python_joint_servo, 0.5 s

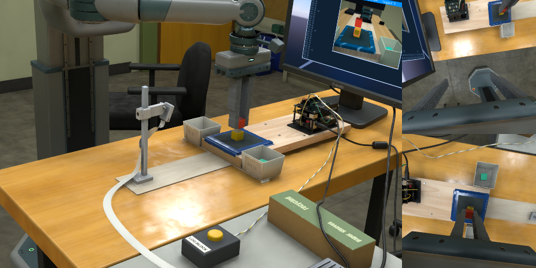R joints 88 5 -88 56 -93 90 -129, 743 -4 77, 0 0 -100, 1 -100 0, 20. L joints 103 45 -77 121 110 -104 80, 480 206 268, 0 0 -100, 0 -100 0, 128. Torso joints 758. Camera 1630 -854 544, -71 59 -38, 62 78 5
right.servo_j([1.536, 0.092, -1.540, 0.983, -1.622, 1.572, -2.257])
right.gripper.move(0.020)
left.servo_j([1.806, 0.779, -1.339, 2.107, 1.923, -1.817, 1.393])
left.gripper.move(0.128)
torso.move(0.758)

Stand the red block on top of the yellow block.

right.servo_j([1.536, 0.086, -1.540, 0.969, -1.622, 1.572, -2.266])
right.gripper.move(0.000)
